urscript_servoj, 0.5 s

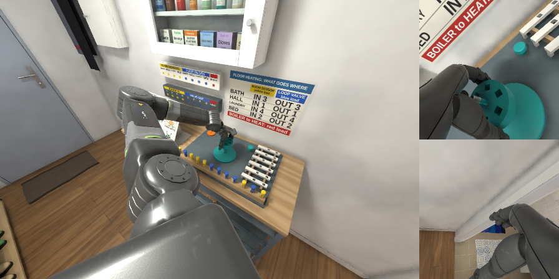R joints 126 23 -75 55 -99 101 -149, 540 -176 609, -1 0 -100, 100 0 -1, 96, tips 15 -12 123, 21 106 124, 4 106 125, -13 107 122, -28 104 102. L joints 60 98 -86 103 57 -36 52, 362 575 106, 0 0 -100, -91 -42 0, 91, tips 15 7 124, 24 -97 125, 6 -101 125, -10 -40 66, -21 -39 60. Torso joints 396. Base. Head 65 40. Camera 27 79 637, 32 69 -65, 90 -43 0
servoj([2.1966, 0.3975, -1.3151, 0.9631, -1.7242, 1.7657, -2.5927]) # right
rq_move(0) # right
set_thumb([0.015, -0.012, 0.123]) # right
set_index([0.021, 0.106, 0.124]) # right
set_middle([0.004, 0.106, 0.125]) # right
set_ring([-0.013, 0.107, 0.122]) # right
set_little([-0.028, 0.104, 0.102]) # right
servoj([1.0536, 1.7159, -1.4956, 1.8045, 0.9902, -0.6271, 0.9010]) # left
rq_move(14) # left
set_thumb([0.015, 0.007, 0.124]) # left
set_index([0.024, -0.097, 0.125]) # left
set_middle([0.006, -0.101, 0.125]) # left
set_ring([-0.010, -0.040, 0.066]) # left
set_little([-0.021, -0.039, 0.060]) # left
set_torso([0.396])
set_base([0.000, 0.000, 0.0000])
set_head([1.1305, 0.7064])

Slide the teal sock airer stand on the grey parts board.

servoj([1.0542, 1.7175, -1.4949, 1.8087, 0.9880, -0.6294, 0.9039]) # left
rq_move(99) # left
set_thumb([0.017, -0.026, 0.123]) # left
set_index([0.023, -0.079, 0.125]) # left
set_middle([0.006, -0.080, 0.124]) # left
set_ring([-0.010, -0.040, 0.064]) # left
set_little([-0.021, -0.039, 0.058]) # left
set_base([0.000, 0.000, 0.0001])
